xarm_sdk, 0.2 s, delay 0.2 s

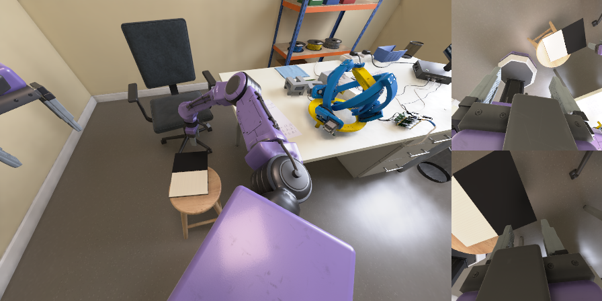R 549 -474 584, 1 0 -100, 42 -91 1, 53. L 487 -47 1020, 0 0 -100, 0 -100 0, 94. Camera 89 -65 1234, 32 -53 -79, -85 -52 0
right.set_servo_cartesian([548.5, -473.6, 584.5, 179.7, -0.3, 24.9])
right.set_gripper_position(483)
left.set_servo_cartesian([487.1, -47.1, 1019.6, -180.0, 0.0, 0.0])
left.set_gripper_position(850)

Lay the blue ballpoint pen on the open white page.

right.set_servo_cartesian([501.3, -520.6, 678.6, 179.8, 0.1, 5.0])
right.set_gripper_position(447)
left.set_servo_cartesian([487.2, -46.9, 1019.9, -180.0, -0.1, 0.0])
